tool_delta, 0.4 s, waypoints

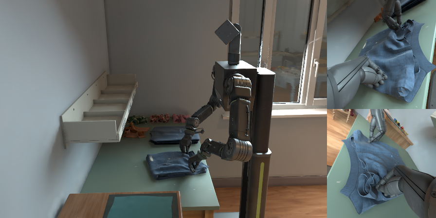R 131 845 1675, 0 100 0, -54 0 -84, 0, tips 12 40 104, 18 41 105, 3 42 107, -11 39 102, -23 40 92. L 160 847 1469, -1 100 0, 84 1 -54, 0, tips 12 -46 102, 18 -42 106, 3 -37 105, -11 -38 102, -23 -40 92. Base. Camera 867, -1 31 95, 100 2 0

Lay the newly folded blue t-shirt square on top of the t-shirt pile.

R586446501500500516500t506532480i497481490m502486492r500500500l500501500 L536562501500500516500t506474482i497520489m501509494r500499500l500499500 B500500500
